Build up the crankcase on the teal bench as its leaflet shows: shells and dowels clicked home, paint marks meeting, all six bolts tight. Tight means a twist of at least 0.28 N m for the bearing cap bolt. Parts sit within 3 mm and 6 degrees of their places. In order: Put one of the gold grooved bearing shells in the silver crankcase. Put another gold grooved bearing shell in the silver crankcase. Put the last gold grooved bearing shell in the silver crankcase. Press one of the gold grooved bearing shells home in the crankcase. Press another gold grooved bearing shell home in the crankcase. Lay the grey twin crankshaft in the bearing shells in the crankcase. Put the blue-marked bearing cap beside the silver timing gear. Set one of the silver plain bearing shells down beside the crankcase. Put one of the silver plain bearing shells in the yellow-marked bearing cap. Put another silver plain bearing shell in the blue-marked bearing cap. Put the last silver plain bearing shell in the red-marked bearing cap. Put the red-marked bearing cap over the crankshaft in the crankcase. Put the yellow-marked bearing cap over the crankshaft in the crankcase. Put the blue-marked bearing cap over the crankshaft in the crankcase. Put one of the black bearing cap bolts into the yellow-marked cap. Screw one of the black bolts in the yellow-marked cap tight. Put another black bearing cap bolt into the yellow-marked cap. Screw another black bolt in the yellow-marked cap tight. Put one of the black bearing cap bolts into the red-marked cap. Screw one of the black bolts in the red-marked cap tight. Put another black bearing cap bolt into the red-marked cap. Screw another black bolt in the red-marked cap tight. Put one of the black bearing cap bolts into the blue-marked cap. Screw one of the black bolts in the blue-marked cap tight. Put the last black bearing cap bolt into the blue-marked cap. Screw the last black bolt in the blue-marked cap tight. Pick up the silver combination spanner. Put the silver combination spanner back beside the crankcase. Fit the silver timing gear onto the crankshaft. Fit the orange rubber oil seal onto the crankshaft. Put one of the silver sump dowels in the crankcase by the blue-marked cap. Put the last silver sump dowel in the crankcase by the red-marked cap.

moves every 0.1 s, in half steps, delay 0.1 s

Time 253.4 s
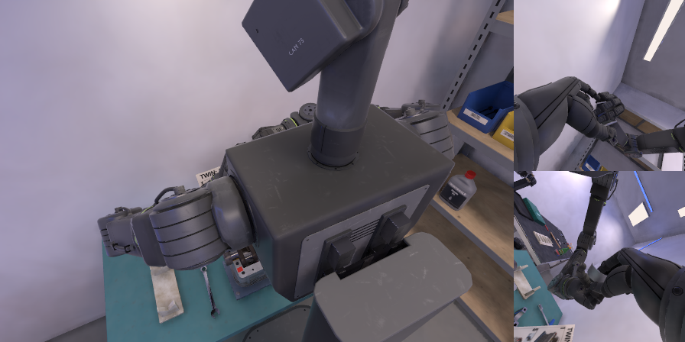C546 R487639400428569488450437440000t513533604i520543605m505543605r492534554l482533549e601616406 L484637398591462487514559421039t512496605i513426605m505464562r492467555l483468549e416631332

L500498500506514504500
L500498500504510504500e508506508
hold
hold
hold
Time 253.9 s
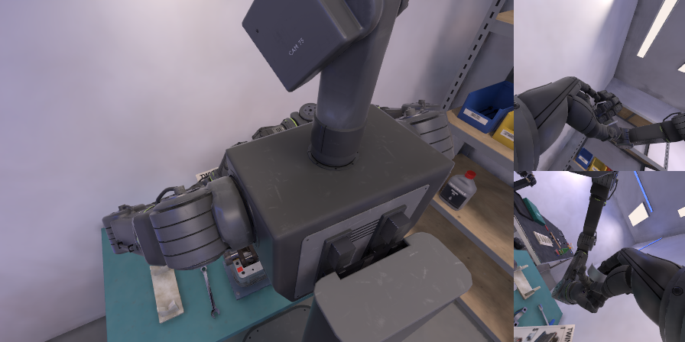C546 R487639400428569488450437440000t513533604i520543605m505543605r492534554l482533549e601616406 L484637398591465478506562422039t512496605i513426605m505464562r492467555l483468549e417632334

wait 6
Lt500497500i500503500
Lt500492500i500508500
Lt500489500i500511500
Lt500490500i500511500
Rt500499500i500504500m500504500 Lt500492500i500505500
Lt501500500
